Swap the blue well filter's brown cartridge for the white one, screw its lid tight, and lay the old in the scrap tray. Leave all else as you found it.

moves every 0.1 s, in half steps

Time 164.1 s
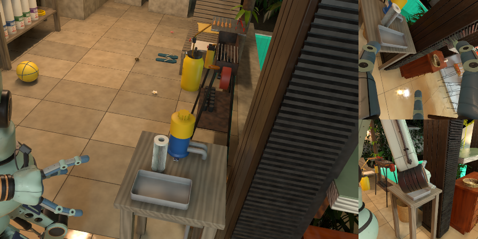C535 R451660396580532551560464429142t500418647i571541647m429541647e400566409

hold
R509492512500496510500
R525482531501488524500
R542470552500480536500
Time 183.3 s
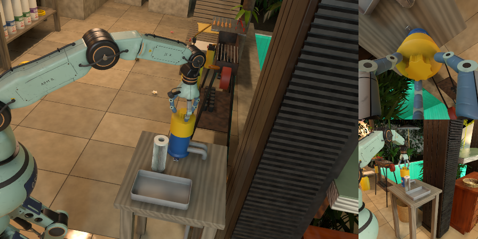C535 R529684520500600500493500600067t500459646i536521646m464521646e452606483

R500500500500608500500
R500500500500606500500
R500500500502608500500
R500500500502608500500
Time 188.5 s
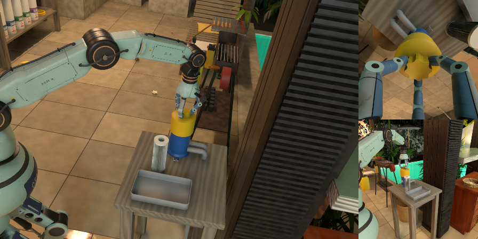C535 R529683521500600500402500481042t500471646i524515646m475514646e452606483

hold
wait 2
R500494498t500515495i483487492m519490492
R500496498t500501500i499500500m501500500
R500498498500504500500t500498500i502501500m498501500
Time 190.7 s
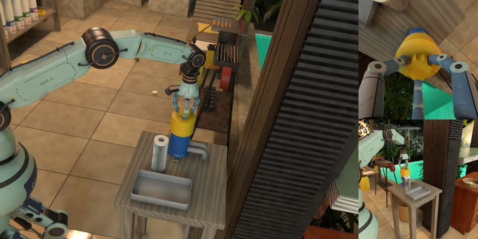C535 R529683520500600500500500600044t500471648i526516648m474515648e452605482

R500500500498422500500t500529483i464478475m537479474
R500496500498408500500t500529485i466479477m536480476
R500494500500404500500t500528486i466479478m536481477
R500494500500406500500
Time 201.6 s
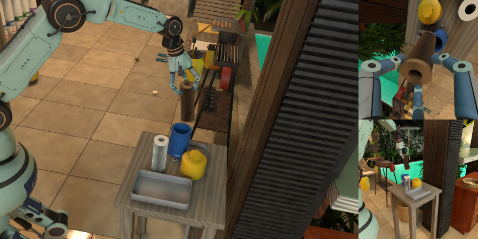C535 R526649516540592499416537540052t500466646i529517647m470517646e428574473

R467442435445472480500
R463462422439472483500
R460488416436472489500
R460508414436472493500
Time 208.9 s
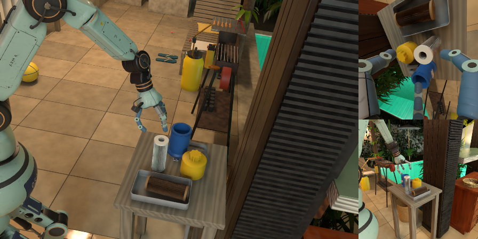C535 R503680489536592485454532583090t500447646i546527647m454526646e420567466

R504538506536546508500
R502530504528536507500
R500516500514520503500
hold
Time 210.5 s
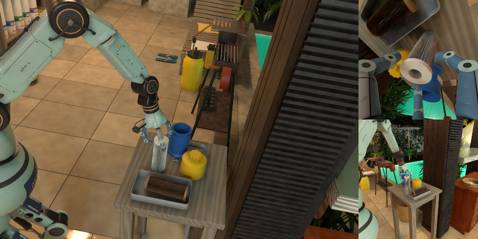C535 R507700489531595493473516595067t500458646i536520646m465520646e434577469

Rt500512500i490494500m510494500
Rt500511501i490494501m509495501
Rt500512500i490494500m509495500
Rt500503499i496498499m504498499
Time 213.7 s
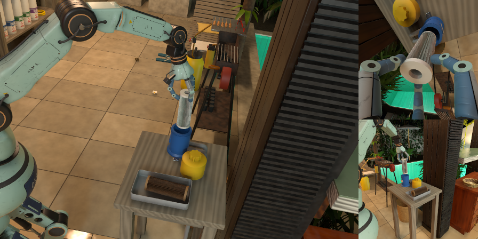C535 R528663520531595497460516590052t500465646i530517646m471517646e436583479

R502528500502500504500
R502544498500500504500
R500554498
R500562500
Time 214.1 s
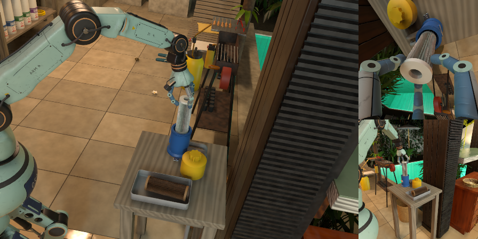C535 R528672520528596498459514590052t500465646i530517646m471517646e439586480

R500566500
R500560500
R500552500
R498546498
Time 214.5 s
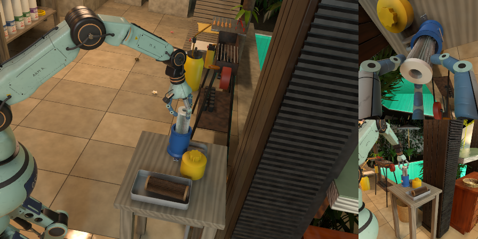C535 R529685520528596498459514590052t500465646i530517646m471517646e442591481

R498544498
R500538500
R500532500
R500528500
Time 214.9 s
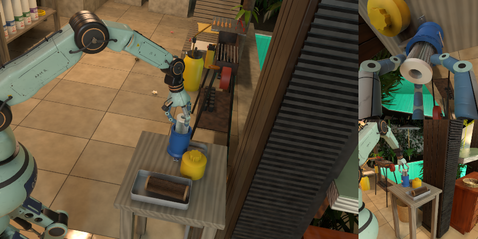C535 R528693520528596498459514590052t500465646i529517646m471517646e444594483

R500522500
R500510500
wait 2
Rt500512497i484490494m517490494
R500502500t500504499i494497498m506497498
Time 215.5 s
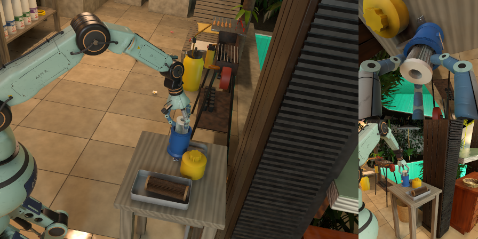C535 R528696520529596498459514590053t500465646i530517646m470517646e445595483

R500500500t500499500i501501500m499501500
R500494500
R494476500t500497500i502501500m498501500
R488454499500498500500t500499500m499500500
R493444488496490504500t500492500i507504500m492504500
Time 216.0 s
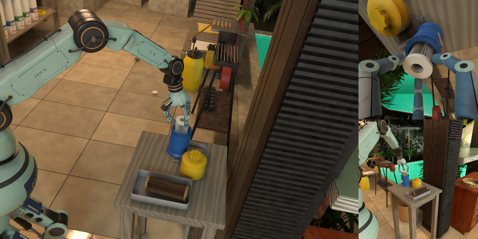C535 R527691520529596498459514590058t500462646i532519646m468519646e443592482

R505448470492480508500t500488500i511506500m489506500
R526464447487466511500m490506500
R543480430485454517500i507503500
R549504422487446521500
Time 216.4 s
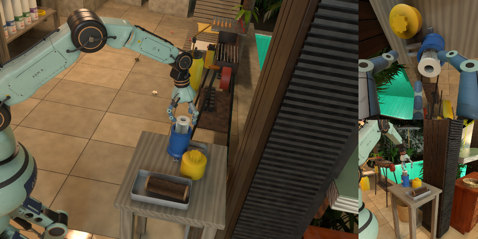C535 R532683510521598496437517576081t500451646i542524646m458524647e445592477

R549522422491442522500
R545540428495440522500
R539550438499442520500
R528548451501450516500
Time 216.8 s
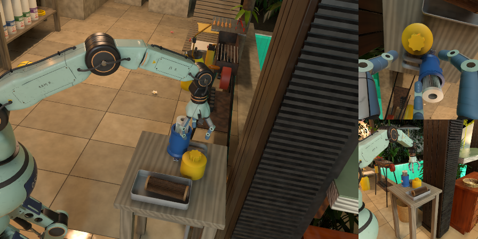C535 R540689496507600497411508545083t500450646i543524646m457525646e457607471

R519538467503464512500
R509522484504480506500
hold
R500498500
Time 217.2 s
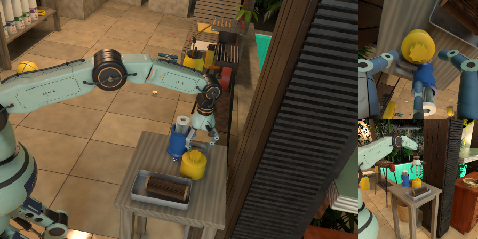C535 R543696490500600501403500524083t500450646i543524646m457525646e461615468

hold
R500504500
R500524500
R500542500t500501500i498500500m501499500
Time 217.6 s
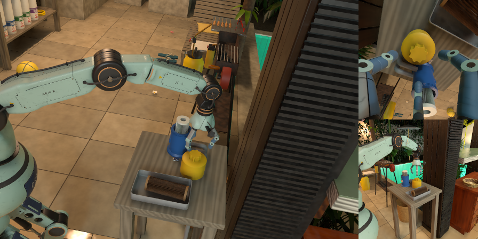C535 R543698489500600500403500524083t500450646i543524646m457525646e461616469

R500548500t500505500i494497500m506496500
R500546500i496498500m504498500
R500540500t500505500i494497500m506497500
R500532500t500513498i484491497m516491497
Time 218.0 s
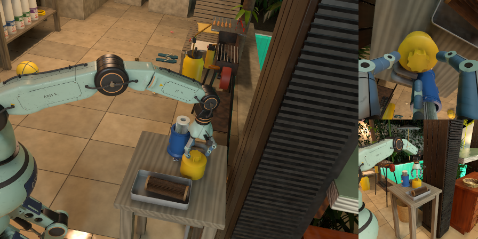C535 R544708490500600500403500524073t500455646i539522647m462522647e463621469

R500530500t500505500i496497500m504497500
R500526500i497498500m503498500
R500516498t500498501i504502501m496502501
R500506500
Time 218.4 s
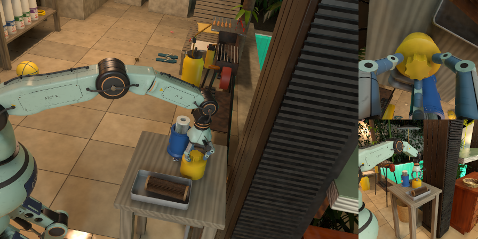C535 R544713489500600500403500524059t500461646i532518646m468518646e464623469

hold
R500500500t500505500i495497500m505497500
Rt500511500i490494500m510494500
Rt500511500
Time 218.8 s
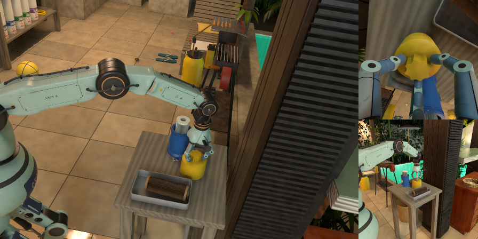C535 R544713489500600500403500524048t500468646i527516646m472516646e464623469

Rt500511500i490494500m510494500
Rt500501500i499500500m501499500
R500502500t500511496i486492494m515492494
Rt500522490i473485485m528484484
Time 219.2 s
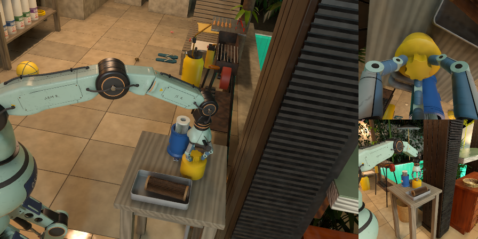C535 R544713489500600500403500524045t500469647i526515647m473515647e464623469

Rt500529485i466480477m536480476
Rt500528486i466481478m535480477
Rm534480478
hold
hold
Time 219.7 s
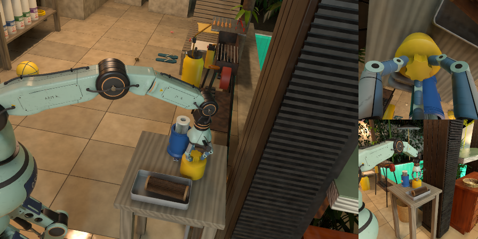C535 R544713489500600500403500524042t500471646i525514646m475515646e464623469

R500478500
R500452500
R498426502498496498500
R496410506498492498500
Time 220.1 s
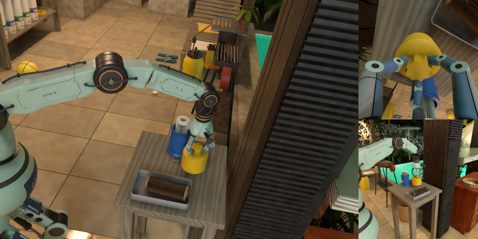C535 R543701490501600500402501522042t500471646i525514646m475515646e462618469

R493398512500488498500
R493396518500484498500
R489394526500482496500
R482400535500480496500
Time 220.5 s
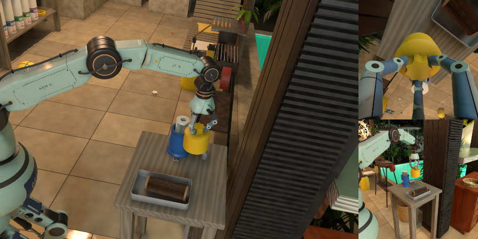C535 R541679494504600500401504510042t500471646i525514646m475515646e457607470

R476410549500478498500
R471422561500476500500
R465446577500472502500
R460470586500470504500
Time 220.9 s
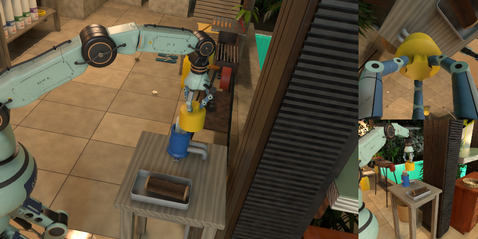C535 R534664509504600501401504490042t500471646i525514646m475515646e452600475

R465504579498474506500
R473532561498480506500
R484548535
R493546512500496502500
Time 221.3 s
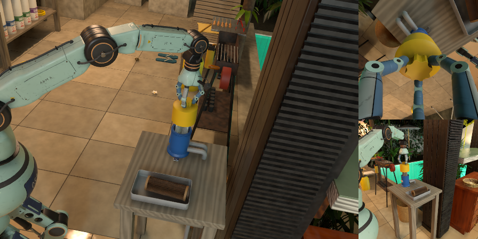C535 R529671521500600499403500478042t500471646i525514646m475515646e451604482

R498530500
hold
hold
R500498500
R500502500
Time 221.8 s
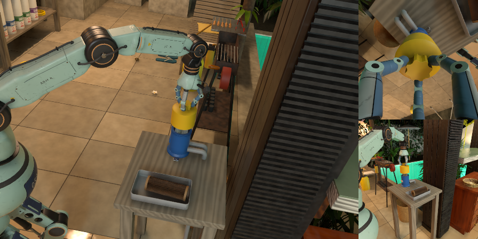C535 R529674520500600500403500477042t500471646i525514646m475515646e451604482

R500516500502500500500
R502530500
R502530498
R500524498
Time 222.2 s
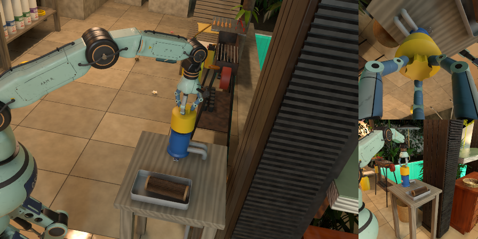C535 R529678520500600500403500477042t500471646i525514646m475515646e452605482

R500518500
R500514500
R500514500500500502500
R500512500
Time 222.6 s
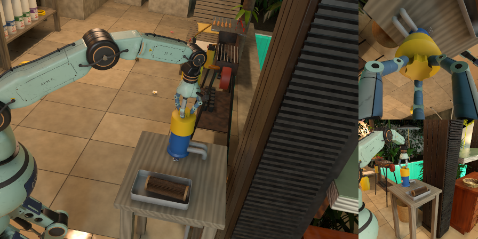C535 R529683520499600500403499477042t500471646i525514646m475515646e453607483

R500508500
hold
hold
R498506500500508500500
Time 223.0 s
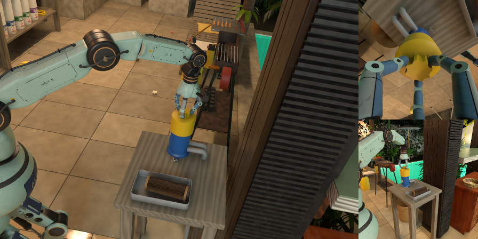C535 R529683521499600501403499477042t500472646i525514646m474515646e453607483

R498506500498522498500
R498506500498556498500t500526488i466482479
R498506500500590500500
R500506500500606502500
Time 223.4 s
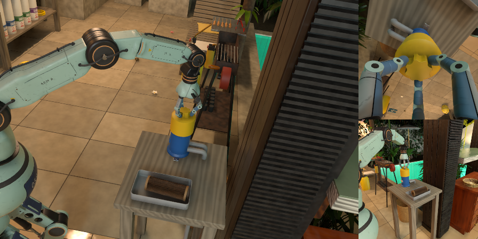C535 R529683520500600500404500527042t500471646i525514646m475515646e452606483

R500504500500608502500
R500504500500608500500
R500504500500608500500
R500504500500610500500
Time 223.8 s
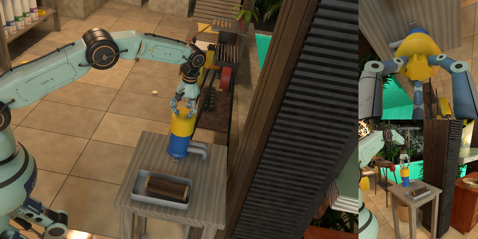C535 R529683520500600500455500589042t500471646i525514646m475515646e452606483

R500504500500610500500
R500504500500608502500i465483478
R500504500500610502500
R500504500500610500500
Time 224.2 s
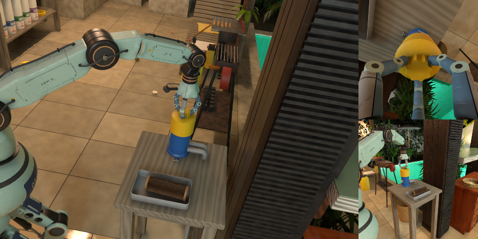C535 R529683520500600500535500594042t500471646i525514646m475515646e452606483

R500504500500608500500
R502504500500608500500
R502504500500610500500
R502504500502608500500
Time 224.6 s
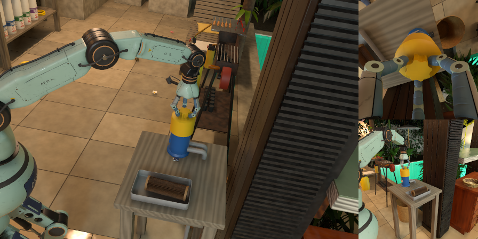C535 R529683521500600500592500538042t500471646i525514646m475515646e452606483

R502502500502610500500
R502502498500608500500
R502502498500610500500
R502502498500608500500
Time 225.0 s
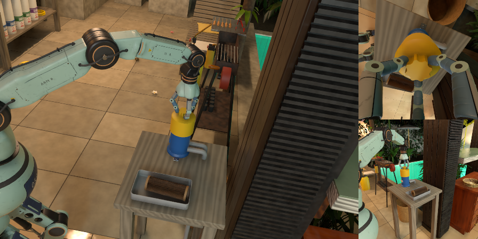C535 R529683521500600500595500468042t500471646i525514646m475515646e452606483

R502502498500610500500
R500502498500608500500
R500502498500608500500
R500502498500608500500
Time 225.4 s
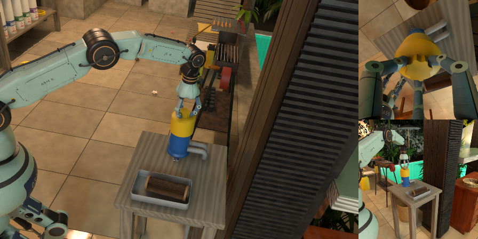C535 R529684521500600500540500409042t500471646i525514646m475515646e452606483

R500502498500608500500
R500502498500608500500
R500502498500608500500
R500502498500608500500
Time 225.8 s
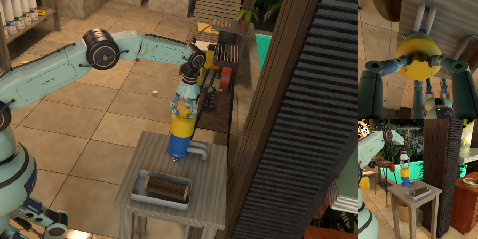C535 R529684521500600500451500413042t500471646i525514646m474514646e452606483

R500500498500600500500
R498500498500562500500
R498500498500522500500
hold
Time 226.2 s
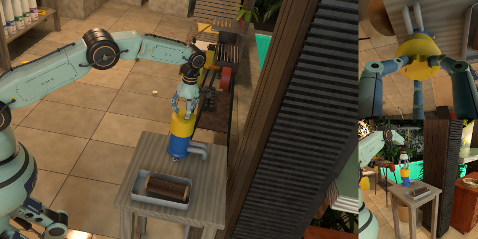C535 R529684521500600500422500438042t500471646i525514646m474514646e452606483

hold
R498502500500498500500t500521492i472487486m527485486
R498500500500496500500t500507498i490495497m510495497
R498500498500494500500t500499500i501500500m499500500
R500502500500486500500t500497500i503501500m498502500
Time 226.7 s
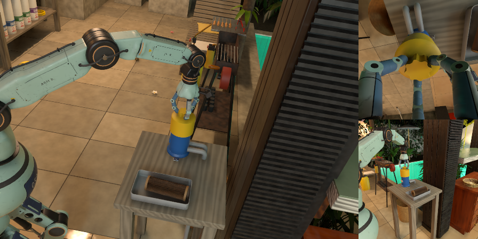C535 R529684520500600500424500435046t500469646i526515646m472514646e452606483

R500502500500450500500t500496500i504502500m497503500
R500500500500410500500t500490500i510506500m492507500
R500500500500394500500m492506500
R500500500500392500500t500494500i506504500m495504500
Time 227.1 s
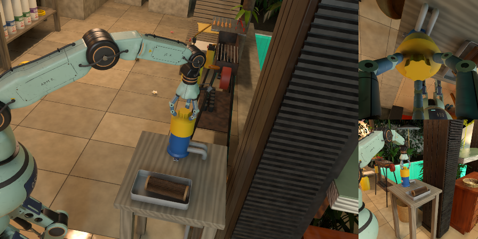C535 R529684520500600500480500402065t500459646i535520646m465520647e452606483

R500500500500390500500t500499500m498501500
R500500500500392498500
R500500500500392498500
R500498500500394500500
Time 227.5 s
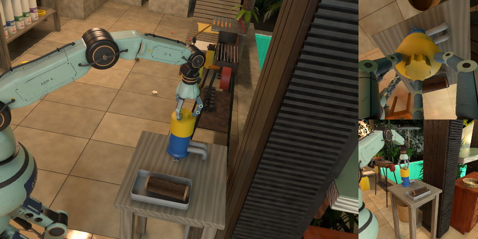C535 R529684520500600500550500414066t500459646i535521646m464521647e452606483

R500500500500392500500
R500502500500390500500
R500500500500392500500
R500500500500392500500
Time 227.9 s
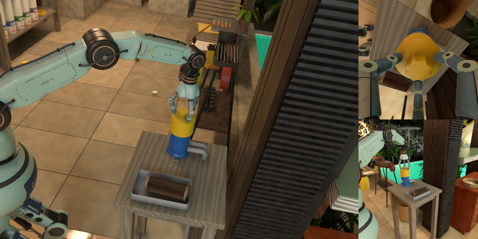C535 R529684520500600500599500489066t500459646i535521646m464521647e452606483

R500500500500392500500
R500500500500392500500
R500500500500392500500
R500500500500392500500
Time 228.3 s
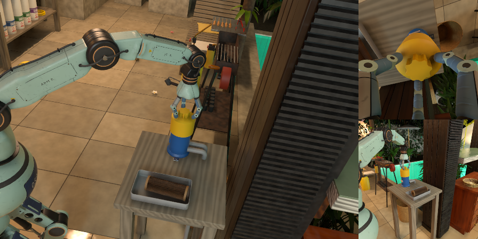C535 R529684520500600500575500566066t500459646i535521646m464521647e452606483

R500500500500392498500
R500500500500392498500
R500500500498392500500
R500500500498392500500
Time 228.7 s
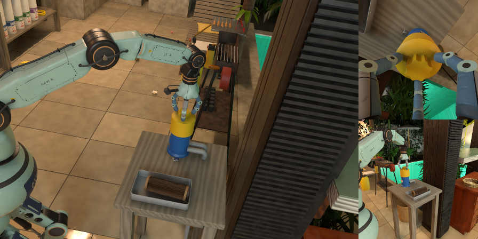C535 R529684520500600500503500600066t500459646i535521646m464521647e452606483

R500500500500390500500
R500500500500392500500
R500500500500394500500
R500500500500390498500
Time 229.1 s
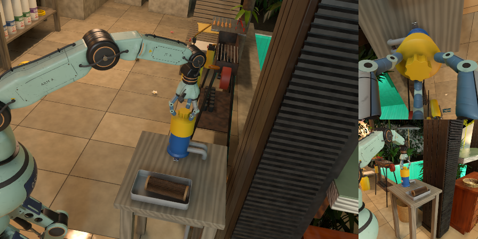C535 R529684520500600500428500569066t500459646i535521646m464521647e452607483

R500500500500392498500
R500500500500392500500t500505500i496498500m504498500
R500500500500392500500
R500500500500400500500t500510500i491495500m509495500
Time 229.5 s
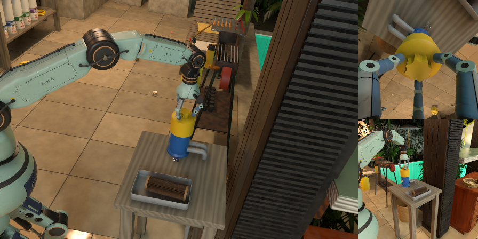C535 R529684520500600500400500495059t500464647i533519646m467519647e452606483

R500500500500438500500t500512500i490494500m510494500
Rt500512500i490494500m510494500
R500500500500502500500t500503500i490494500m507496500
R500500500500514500500t500506497i493495497m508495497
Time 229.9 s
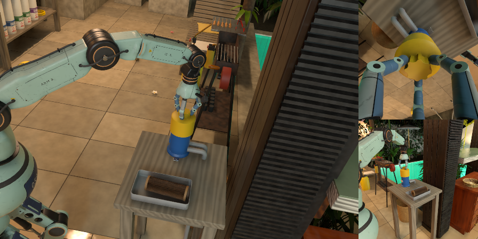C535 R529684520500600500402500479045t500470648i526515648m473516648e452606483

R500502500500550500500t500518492i480488489m522487489
R500502500500588500500t500528486i468482479m533480479
R500500500500604500500t500530485i465481477m534479477
R500500498500608500500i466481478m533479478
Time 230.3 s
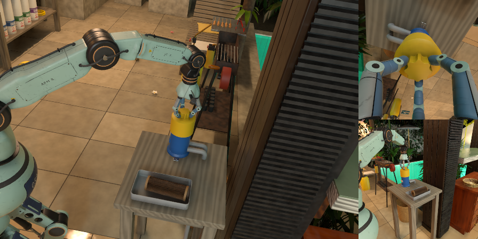C535 R529684521500600500410500543042t500472646i525515646m475516646e452606483

R500500498500608500500
R500498500500610500500t500528486m533478478
R500498500500610500500
R500500500500608500500
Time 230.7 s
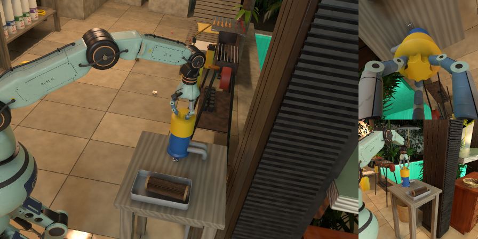C535 R529684521500600500471500596042t500472646i525515646m475516646e452606483

R500500500500608502500
R500500500500610502500
R500500498500608500500
R500500500500608500500
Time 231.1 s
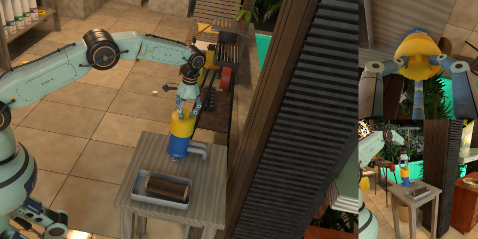C535 R529684521500600500551500586042t500472646i525515646m475516646e452606483

R500500500500608500500
R500500500500608500500
R500500500502608500500i466482478m532477478
R500500500502608500500
